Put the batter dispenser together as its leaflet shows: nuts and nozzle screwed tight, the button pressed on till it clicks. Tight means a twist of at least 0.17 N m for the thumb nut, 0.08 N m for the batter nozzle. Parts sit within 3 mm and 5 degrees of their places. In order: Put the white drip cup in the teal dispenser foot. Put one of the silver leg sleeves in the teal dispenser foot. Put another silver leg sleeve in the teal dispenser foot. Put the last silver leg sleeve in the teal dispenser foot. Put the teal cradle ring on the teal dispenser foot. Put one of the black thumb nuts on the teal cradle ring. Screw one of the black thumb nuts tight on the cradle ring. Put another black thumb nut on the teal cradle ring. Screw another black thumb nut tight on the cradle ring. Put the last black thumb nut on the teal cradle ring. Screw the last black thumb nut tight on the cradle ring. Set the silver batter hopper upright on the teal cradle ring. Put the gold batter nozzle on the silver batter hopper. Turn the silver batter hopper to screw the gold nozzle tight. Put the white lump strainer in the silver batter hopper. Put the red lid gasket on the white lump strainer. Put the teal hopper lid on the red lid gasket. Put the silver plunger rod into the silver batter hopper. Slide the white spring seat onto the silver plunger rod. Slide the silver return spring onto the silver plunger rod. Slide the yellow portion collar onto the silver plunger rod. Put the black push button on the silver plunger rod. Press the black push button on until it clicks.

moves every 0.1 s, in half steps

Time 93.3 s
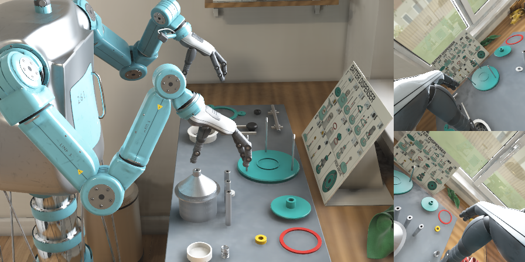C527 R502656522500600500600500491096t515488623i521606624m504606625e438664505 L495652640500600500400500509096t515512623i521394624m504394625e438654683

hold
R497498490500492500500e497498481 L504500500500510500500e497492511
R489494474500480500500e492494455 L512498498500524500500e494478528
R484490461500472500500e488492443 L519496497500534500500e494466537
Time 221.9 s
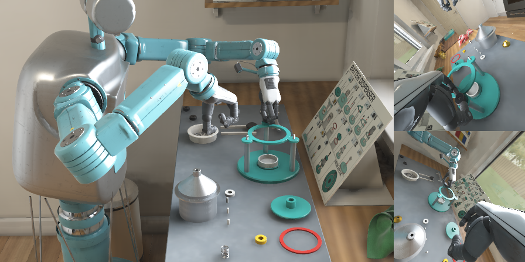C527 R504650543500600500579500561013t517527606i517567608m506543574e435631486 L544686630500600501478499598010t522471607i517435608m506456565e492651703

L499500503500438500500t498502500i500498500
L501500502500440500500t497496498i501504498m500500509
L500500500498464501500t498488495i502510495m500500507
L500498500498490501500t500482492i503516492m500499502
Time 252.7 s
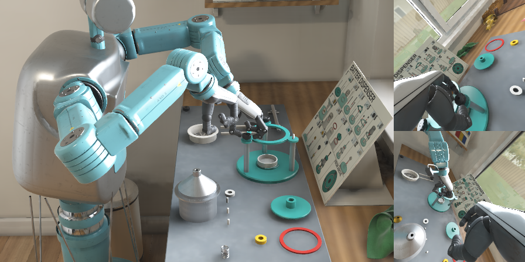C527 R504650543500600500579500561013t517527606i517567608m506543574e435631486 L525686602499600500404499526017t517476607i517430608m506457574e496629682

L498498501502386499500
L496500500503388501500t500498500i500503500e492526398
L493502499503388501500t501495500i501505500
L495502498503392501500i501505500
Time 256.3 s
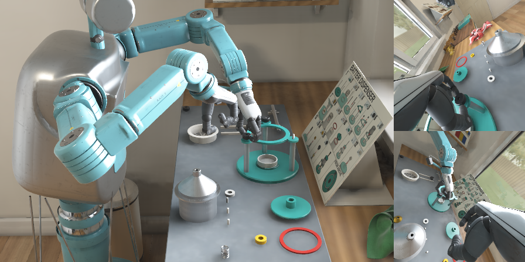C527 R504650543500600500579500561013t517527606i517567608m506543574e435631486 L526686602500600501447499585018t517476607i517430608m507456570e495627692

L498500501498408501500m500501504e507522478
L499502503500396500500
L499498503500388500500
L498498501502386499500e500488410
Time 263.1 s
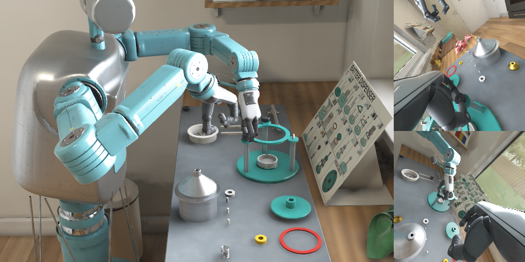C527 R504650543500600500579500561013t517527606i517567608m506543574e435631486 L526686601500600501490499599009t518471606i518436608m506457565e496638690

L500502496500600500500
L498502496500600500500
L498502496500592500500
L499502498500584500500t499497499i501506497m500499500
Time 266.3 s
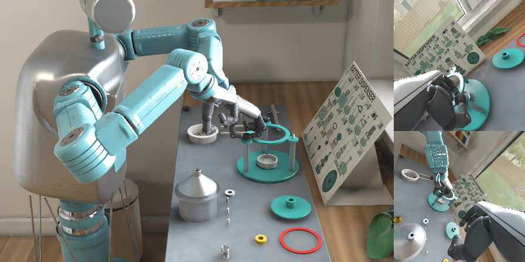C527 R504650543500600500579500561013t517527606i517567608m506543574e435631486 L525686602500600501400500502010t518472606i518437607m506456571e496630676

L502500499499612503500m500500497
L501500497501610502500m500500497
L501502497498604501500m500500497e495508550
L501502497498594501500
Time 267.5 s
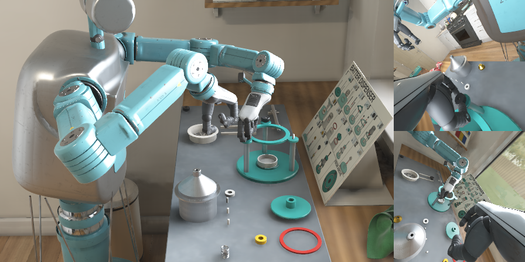C527 R504650543500600500579500561013t517527606i517567608m506543574e435630486 L526686601499600500555500584010t518471606i518436608m506455563e496644671

L496500497501560497500
L499500498501528497500
hold
Li501506498
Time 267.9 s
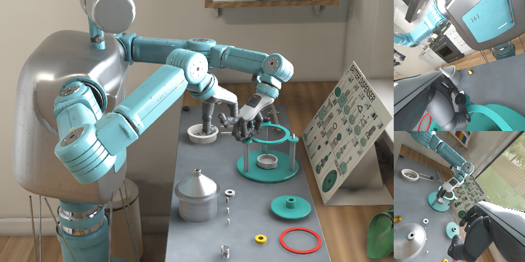C527 R504650543500600500579500561013t517527606i517567608m506543574e435631486 L525686600500600499575501566010t518471607i518437608m506455563e494640660

Lt500497499i501505498
L500500500502498499500t500499499i501502499
L501502502502494499500t500501500i500499500
L501502502502468499500
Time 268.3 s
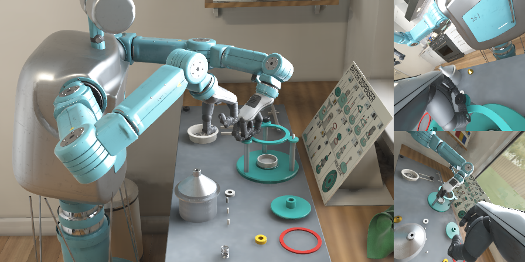C527 R504650543500600500579500561013t517527606i517567608m506543574e435631486 L526686600500600500574500567011t518471607i518436608m506455563e495640661

L502502504502436499500t500502500i500498500e516502600
L503500505500414500500t500503500i500498500
L502500504498402501500t499504500i499496500
L501498502497398499500t500503500i499496500e495462593
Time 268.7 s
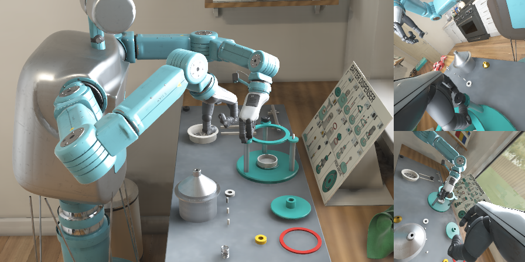C527 R504650543500600500579500561013t517527606i517567608m506543574e435631486 L526686601500600502526498596016t517475607i518433608m506455563e497640682

L501498502497406499500m500500502e491438565
L499498503497416499500m500501506
L499500503498420501500
L499498503498422501500m500500506
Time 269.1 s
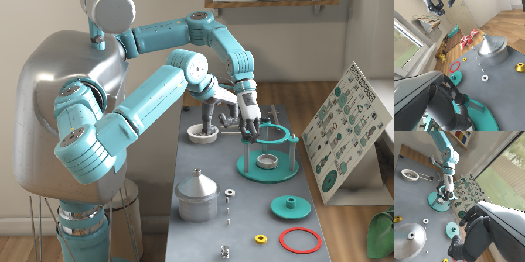C527 R504650543500600500579500561013t517527606i517567608m506543574e435631486 L526686601500600501463499593018t517476607i517430608m506456568e495627691

L496498502498422501500m500500506e493460488
L496500502500416500500e504508482
L499500503500402500500
L501500502499392498500m500500501
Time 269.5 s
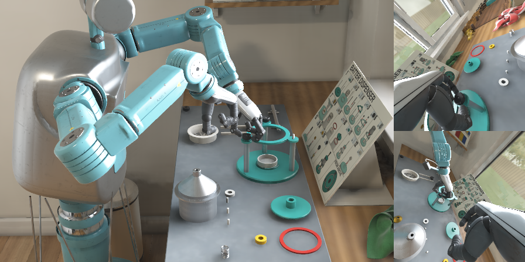C527 R504650543500600500579500561013t517527606i517567608m506543574e435631486 L525686602499600500416499554018t517476607i517430608m506456573e495624687

L500496500499388498500
L497498499500386500500
L497500499502386499500e494520399
L496500497503386501500t500495500i501505500e491544401
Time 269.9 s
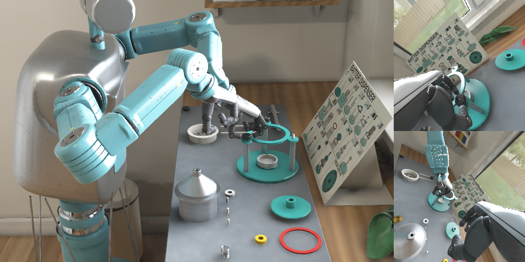C527 R504650543500600500579500561013t517527606i517567608m506543574e435631486 L525686602500600499403500476018t517476607i517430608m506456574e495625669

L495500498503388501500
L494502501503410501500i501505500
L496502500503454501500t500502500i501505500
L498502501501510502500i500505500
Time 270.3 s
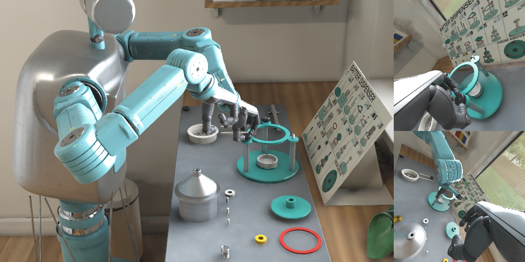C527 R504650543500600500579500561013t517527606i517567608m506543574e435631486 L525686602500600500434500425012t517473607i518435608m506456574e492632653

L501502502500564500500t500501499i500501499
L503502501500598500500t500497499i500502498m500500499
L502500499500610500500t500495498i501504497m500500497e520504602
L502500499498612501500
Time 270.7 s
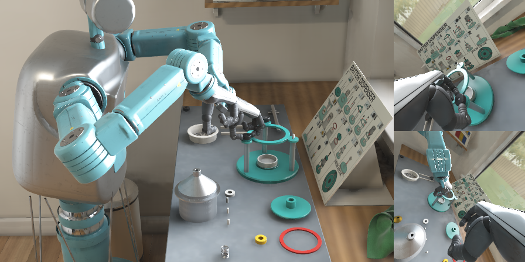C527 R504650543500600500579500561013t517527606i517567608m506543574e435631486 L525686602500600500403500476011t517473606i518436607m507456573e496630669

L504500498499612503500t500495499i501507498m500500497
L504500498501612502500m500500497e499506593
L502500499500612500500m500500497
L501500497498608501500t500496498m500500497
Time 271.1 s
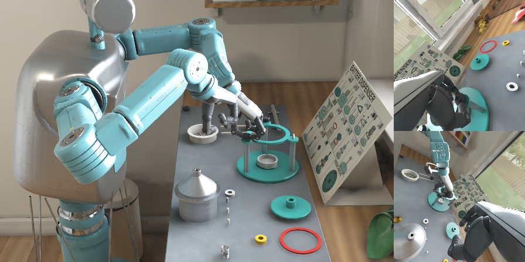C527 R504650543500600500579500561013t517527606i517567608m506543574e435631486 L526686602500600501416499554010t517471606i518437608m507456569e496633688

L501502497498598501500m500500497
L501502497498592501500
L501500497500590500500m500500497
L500500496500590500500e504528473
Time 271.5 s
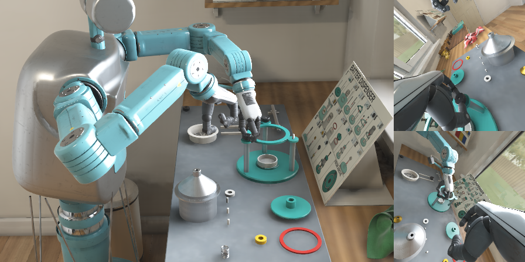C527 R504650543500600500579500561013t517527606i517567608m506543574e435631486 L526686601499600501470499595010t517471606i518437608m507456565e496639692

L500502496500592500500
L498502496499600498500m500499498e506520429
L498502496499602498500
L498502496500594500500
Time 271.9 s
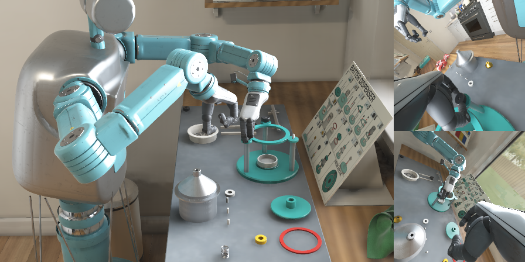C527 R504650543500600500579500561013t517527606i517567608m506543574e435631486 L526686601500600500539500592010t518471606i518437608m507455563e497643678

L497502499502586499500t499497499i501506497e489484384
L497502499502562499500t500499499i501503499
L498502501502526499500t501500500i500501500
L501502502502482499500t500501500i500499500
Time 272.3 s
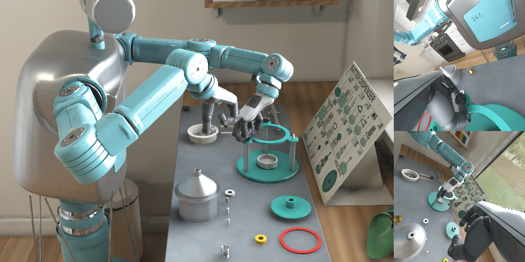C527 R504650543500600500579500561013t517527606i517567608m506543574e435631486 L526686600499600500574501567011t518471607i518436608m507455563e494641660

L502502504502442499500t500502500i500498500
L502500504501418497500t500503500i500497500e514502617
L500500504501404497500t500504500i500497500
L500500504500398500500i499495500m500501505e498472600
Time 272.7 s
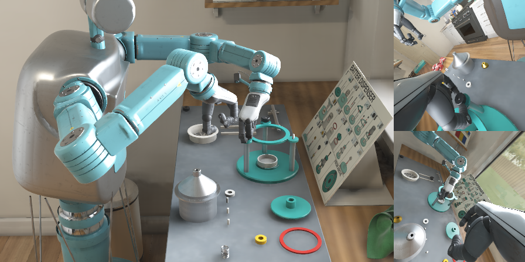C527 R504650543500600500579500561013t517527606i517567608m506543574e435631486 L526686601500600501530499595015t518474607i518433608m507455563e497641681

L500500504498402501500i499497499m500501506e493450576
L499498503497410499500t499500500m500500507
L499498503497416499500m500500506
L499500503497420499500m500500505
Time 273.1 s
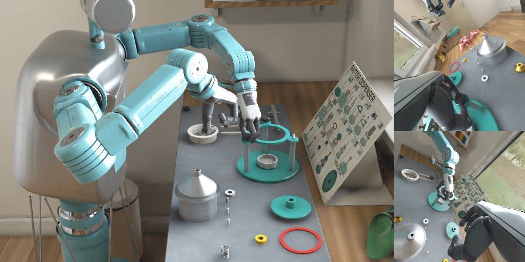C527 R504650543500600500579500561013t517527606i517567608m506543574e435631486 L526686601500600501464499593018t517476607i517430608m507456570e495630692

L499500503500420500500m500500504e499484494
L498500501500414500500e506520481
L498500501500402500500
L498498501500392500500
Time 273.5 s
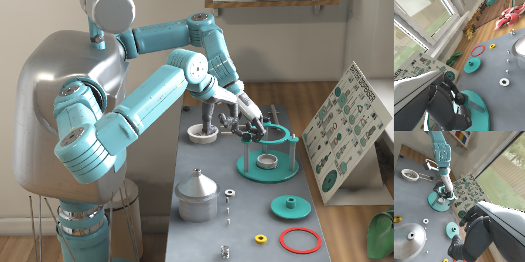C527 R504650543500600500579500561013t517527606i517567608m506543574e435631486 L526686602499600501416499554018t517476607i517430608m507456574e496629688

L497498499499388498500
L497500499499386498500
L497500499502386499500
L496500500503388501500t501495500i501505500e488530396
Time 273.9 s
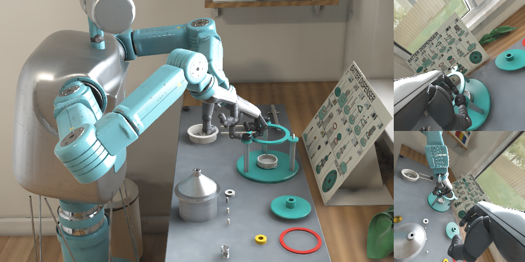C527 R504650543500600500579500561013t517527606i517567608m506543574e435631486 L525686602500600499403500475018t517476607i517430608m507456574e496630669

L495500498503388501500
L494502501501410502500i501505500
L496502500501454502500t500502499i500505500
L499502503503510501500t500502499i500501500
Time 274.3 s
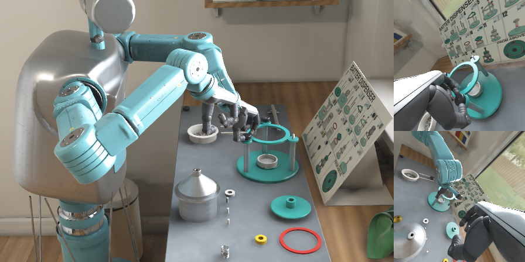C527 R504650543500600500579500561013t517527606i517567608m506543574e435631486 L525686602500600499434499425012t517473607i518435608m507456574e492635654

L501500502502564499500t500499499i500502499m500500499
L501500502500598500500t500496499i500503498m500500497e520478586
L503500501501610502500t501495499i501504498
L503500501501612502500t500496499m500500497
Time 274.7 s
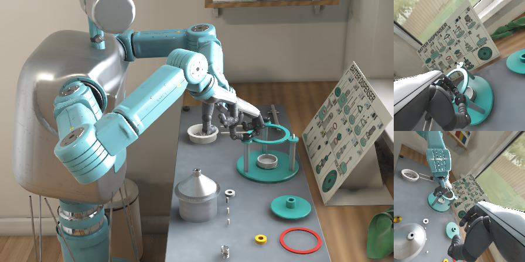C527 R504650543500600500579500561013t517527606i517567608m506543574e435631486 L525686602500600500403500475011t518472606i518437607m507456572e496632669

L504500500498612501500t500495498i501506498m500500497e506498601
L504500498498612501500m500500497
L504500498498612501500m500500497
L503502496498608501500m500500497e493508560
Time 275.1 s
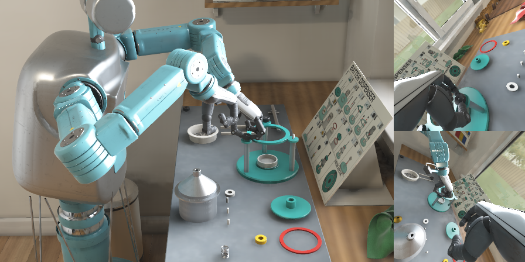C527 R504650543500600500579500561013t517527606i517567608m506543574e435631486 L526686602500600501416499554010t518471606i518436607m507456568e496633688

L503500496498598501500m500500497
L503500496498588501500
L503500496499586503500m500500497
L502500495500588500500
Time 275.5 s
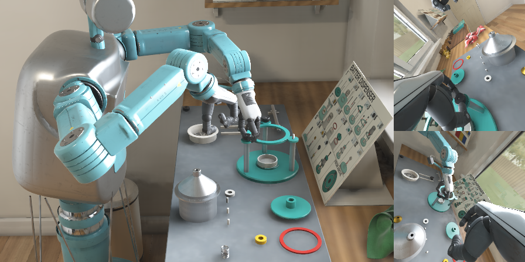C527 R504650543500600500579500561013t517527606i517567608m506543574e435631486 L526686601499600501469499595010t518471606i518436608m507456565e496637692

L500500496500592500500
L500502496500598500500
L500502496500602500500
L498502496500594500500
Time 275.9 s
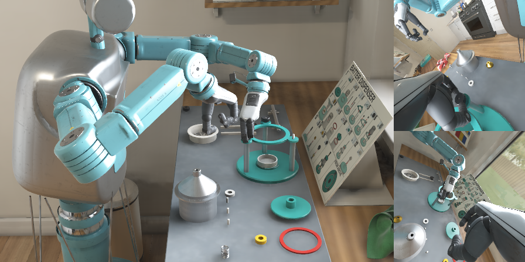C527 R504650543500600500579500561013t517527606i517567608m506543574e435631486 L526686601500600500537500593010t519471606i518436608m507456563e497644678

L498502496500586500500e490480386
L498502496502566499500
L499502498502534499500
hold
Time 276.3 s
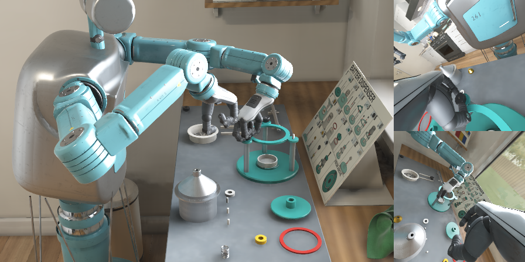C527 R504650543500600500579500561013t517527606i517567608m506543574e435631486 L526686600500600499575501567010t519471606i518436608m507456563e494641660

L499502498502502499500
hold
hold
L498500501503498501500t499498499i501504499
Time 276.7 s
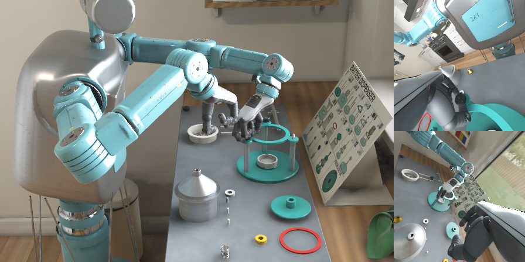C527 R504650543500600500579500561013t517527606i517567608m506543574e435631486 L526686600500600499575500566010t519471606i518436608m507456563e494641660

L498502501503488501500t500499500i500501500
L500502500502460499500t500501500i500499500
L501502502500432500500t500502500i499498500e515506603
L499502503500414500500t500503500i500497500
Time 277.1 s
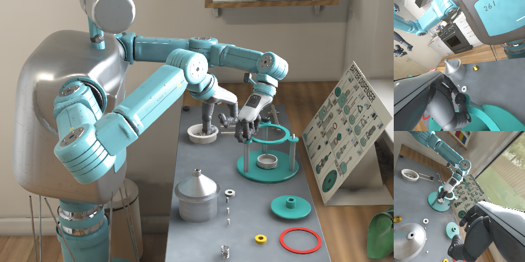C527 R504650543500600500579500561013t517527606i517567608m506543574e435631486 L526686600500600501555499584012t518472606i517435608m507456563e496642672

L499500503498408501500t500503500i500497500
L501498502497408499500t500504500i500497500e495472586
L502498504497410499500
L502498504498412501500t499501500i499498500m500501504
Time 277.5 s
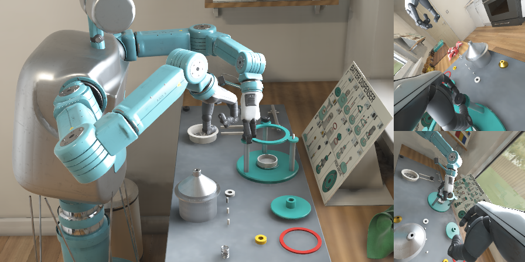C527 R504650543500600500579500561013t517527606i517567608m506543574e435631486 L526686601501600501491499600018t518476606i517432608m507456563e496636689

L499500503498416501500m500501507
L499500503500414500500m500500508e496464505
L499498503500410500500m500500506
L500498500498406501500t500495500i501505500m499500505
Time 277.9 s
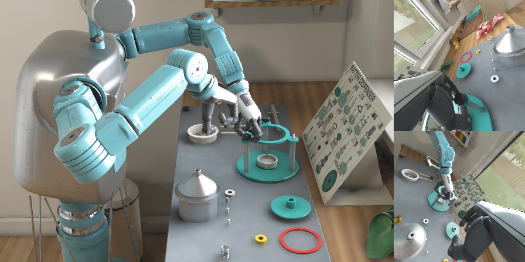C527 R504650543500600500579500561013t517527606i517567608m506543574e435631486 L526686602500600501434499575018t517476606i517430608m507457571e495628691

L498498501497406499500
L498498501499424498500i501505500
Li500505500
L503500501500508500500t500502499i500502499m500499500
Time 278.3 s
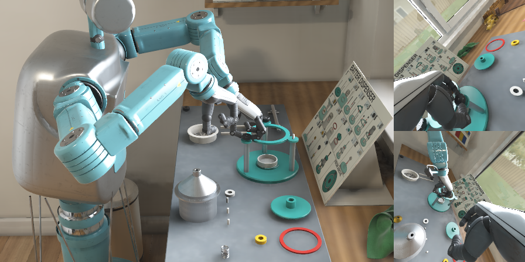C527 R504650543500600500579500561013t517527606i517567608m506543574e435631486 L525686602500600500406500534011t517472607i518435608m506457574e496626683

L503502501501554502500t500499499i500503498m500499498
L502502499501582502500t500496498i501505497m501500497e497514547
L501500497500588500500m500500497
L501498497499586498500t500495499i501506498m500500497
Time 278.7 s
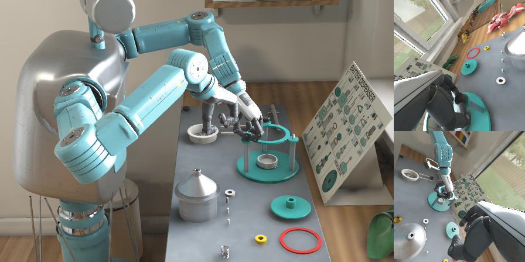C527 R504650543500600500579500561013t517527606i517567608m506543574e435631486 L526686602499600501434499575010t517472606i518436607m506457572e495629691

L501498497498584501500i501506498m500500497
L501498497500584500500i501507498m500500497
L501500497499588498500m500500497
L501500497499592498500t500495498m500500497
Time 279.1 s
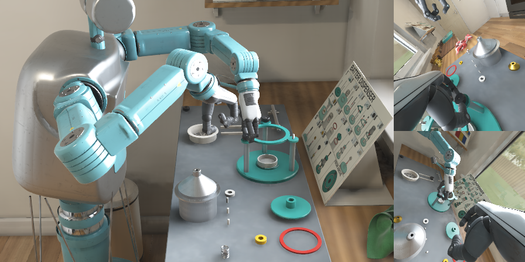C527 R504650543500600500579500561013t517527606i517567608m506543574e435631486 L526686601500600501489499599010t518471607i518437608m506456568e496637690

L499500498500594500500
L499500498500594500500m500500497e503514410
L499500498500590500500
L499500498501586497500
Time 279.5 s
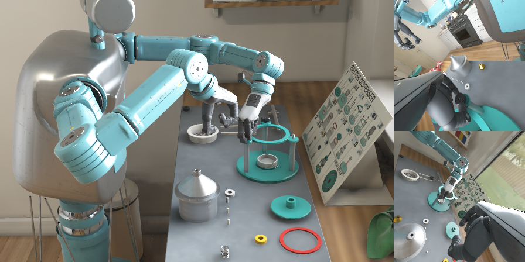C527 R504650543500600500579500561013t517527606i517567608m506543574e435631486 L526686601499600500554500584009t518471607i518437608m506456565e496642672

L497500499501562497500t500496498m500499498
L498500501502530499500
hold
hold
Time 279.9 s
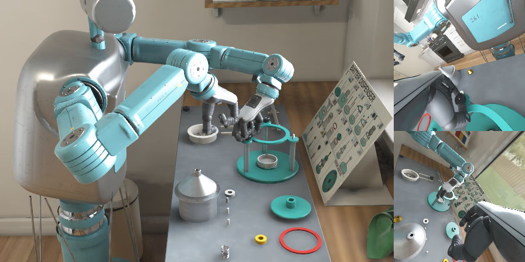C527 R504650543500600500579500561013t517527606i517567608m506543574e435631486 L525686600499600500576501566010t518471607i518437609m506455563e494641660

hold
L500498500502496499500t500498499i501503499
L501498502501488497500t500501500i500500501
L501500502501458497500i500499500
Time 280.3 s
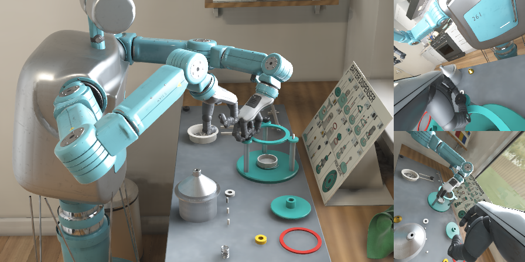C527 R504650543500600500579500561013t517527606i517567608m506543574e435631486 L525686600500600500571500571011t518472607i518436609m506455563e495641661

L502500504502426499500t500502500i500498500e515504610
L502500504500408500500t500502500i500497499
L502500504499400498500t500504500i499497500
L501500502497400499500t500505500i499494499m500501505e496468588
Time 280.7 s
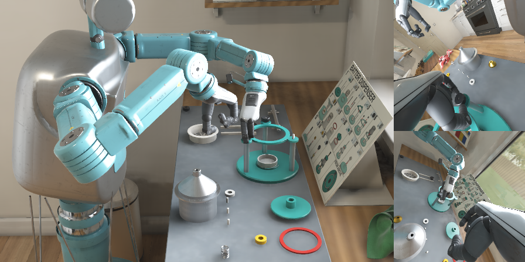C527 R504650543500600500579500561013t517527606i517567608m506543574e435631486 L526686601500600502512498599016t517475607i517433609m506455563e497641683

L499498503497408499500t499503499i499496499m500501506
L499498503497418499500t500496499i501504499m500501511
L500500500497450499500i501505500m500500508
Li501505500
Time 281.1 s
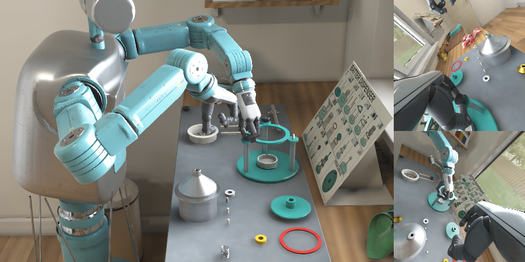C527 R504650543500600500579500561013t517527606i517567608m506543574e435631486 L526686601500600501466500594013t517473606i518434608m506457574e495632692

L500500500498502501500t500497500i500505500
L500500500500510500500t499503500i500505500
L500500500500526500500t500503500i500501500
L500500500500542500500t500496498i501505497m500500499
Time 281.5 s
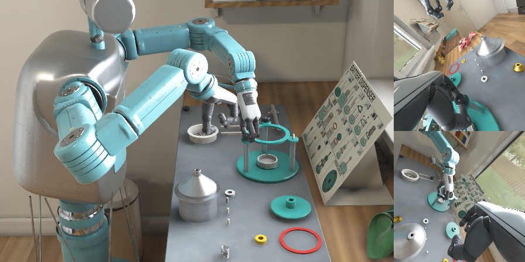C527 R504650543500600500579500561013t517527606i517567608m506543574e435631486 L526686601500600500478500598013t517475606i518436609m506457574e496634692

L500502500500552500500t501488496i502511493m500500497
L499500498500554500500t501483494i503516491
L499500498500554500500m500500497e504518464
L499500498500552500500t502487495i503514493m500500498
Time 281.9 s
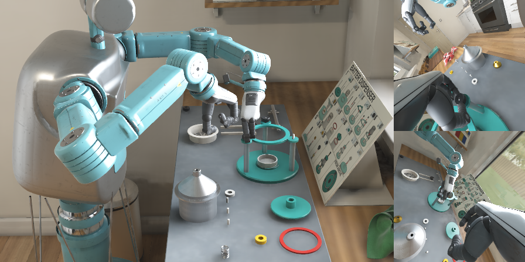C527 R504650543500600500579500561013t517527606i517567608m506543574e435631486 L526686601500600500517500599009t517471606i518437608m506457571e497639686

L499500498500532500500t501495498i501506497m500501500
L499500498500506500500t500501500i500500499m500500502
L498500501500468500500t500502500i500499499
L498500501502438499500t500503501i500498500
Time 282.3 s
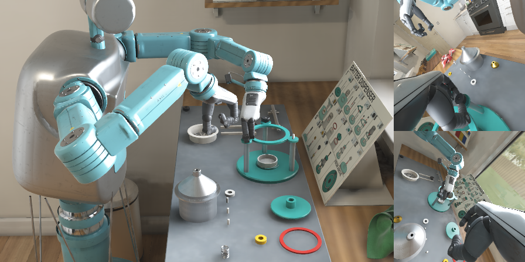C527 R504650543500600500579500561013t517527606i517567608m506543574e435631486 L526686601499600501510499599011t517472606i518435608m506457572e497640685

L499500503502422499500t500503500i500498500e492452549
L501500502499420498500t499505501i499496500
L501500502497420499500t499503499
L499500503498424501500t500497500i500503500m500500502
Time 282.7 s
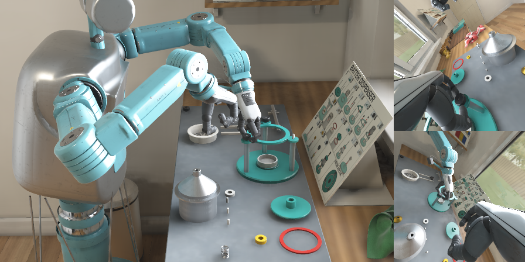C527 R504650543500600500579500561013t517527606i517567608m506543574e435631486 L526686601500600501455499589018t516477606i517432608m506457572e495629692

L500498500498452501500t501495500
Li501505500
L500500500500502500500t501496500i501505500
L498500501500510500500t500500499i500502499
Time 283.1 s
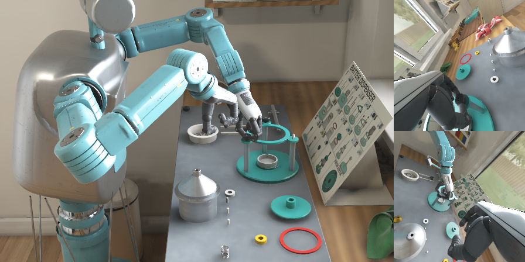C527 R504650543500600500579500561013t517527606i517567608m506543574e435631486 L526686601500600500444500583011t517472607i518436608m506457574e495626691

L499500498500524500500t500493497i501508496m500500498
L499500498500542500500t501487494i502513492m500500497
L500500500500552500500t501488495i502512494m500500497
L500500500500554500500t501493497i502508496m500500497
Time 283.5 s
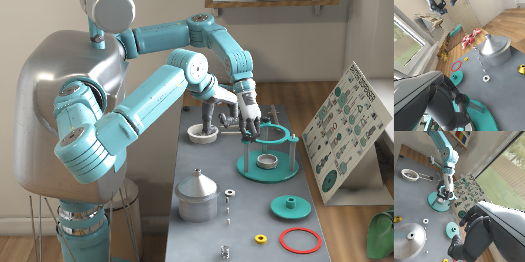C527 R504650543500600500579500561013t517527606i517567608m506543574e435631486 L526686601500600500471500596010t518471606i518437608m506457571e495631692

L499500498500554500500m500500497
L499500498500552500500t500495498i502507497
L496500497500532500500t499498499i500503499m500500501
L497500499500506500500t499501500i499500500m500500502e501496497
